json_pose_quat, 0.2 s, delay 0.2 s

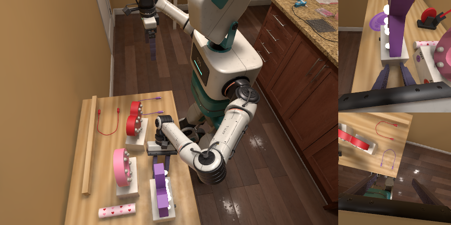R 335 -164 355, 0 0 -100, 0 -100 0, 128. L 412 342 41, 23 59 -78, 97 -10 21, 39. Base. Camera 451 632 927, -15 -57 -80, -97 25 1
{"right": {"position": [0.335, -0.164, 0.355], "rotation": [0.001, -1.000, 0.000, 0.000], "gripper": 0.128}, "left": {"position": [0.412, 0.342, 0.041], "rotation": [0.140, -0.679, -0.654, -0.303], "gripper": 0.039}, "base": [0.000, 0.000, 0.000]}

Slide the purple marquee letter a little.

{"right": {"position": [0.335, -0.162, 0.355], "rotation": [0.000, -1.000, 0.000, 0.000]}, "left": {"position": [0.415, 0.381, 0.040], "rotation": [0.145, -0.676, -0.654, -0.307]}, "base": [0.000, 0.000, 0.001]}
